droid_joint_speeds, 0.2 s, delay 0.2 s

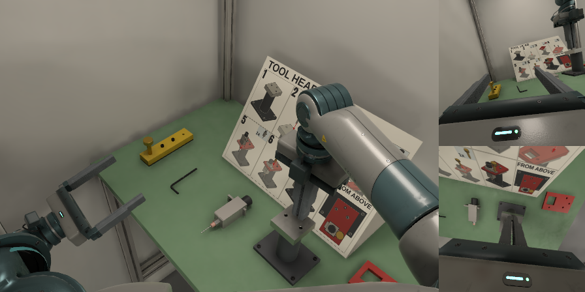R joints 89 54 -87 113 -90 92 -111, 550 -297 146, 0 0 -100, -17 -99 0, 5. L joints -35 2 -17 132 -38 6 25, 421 87 99, 93 -28 23, -27 -96 -10, 128. Torso joints 718. Base. Camera 58 -461 788, 58 44 -69, 60 -80 0

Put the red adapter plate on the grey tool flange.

[0.00, 0.00, 0.00, -0.01, 0.00, 0.00, -0.01, 0.37, 0.00, 0.00, 0.00, 0.00, 0.00, 0.00, 0.00, 0.00, 0.000, 0.000, 0.000, 0.00]
